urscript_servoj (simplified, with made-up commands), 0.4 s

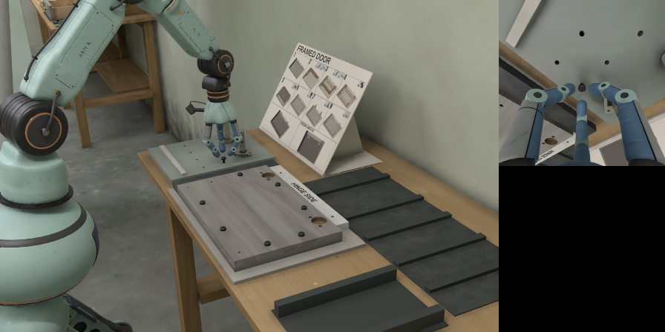R joints -18 29 103 -5 39 7, 454 149 39, 0 -1 -100, 97 25 0, 25, tips 0 -20 147, 18 10 147, -18 10 147. Torso joints 255. Base. Camera -71 -1340 699, 34 84 -41, 92 -40 -5
servoj([-0.3084, 0.5144, 1.7984, -0.0907, 0.6830, 0.1191])
rq_move(210)
set_thumb([0.000, -0.020, 0.147])
set_index([0.018, 0.010, 0.147])
set_middle([-0.018, 0.010, 0.147])
set_torso([0.255])
set_base([0.000, 0.000, 0.0000])

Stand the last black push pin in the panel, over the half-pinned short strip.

servoj([-0.3058, 0.5237, 1.8045, -0.0887, 0.6664, 0.1157])
set_index([0.017, 0.010, 0.146])
set_middle([-0.018, 0.011, 0.146])
set_base([0.000, 0.000, -0.0001])
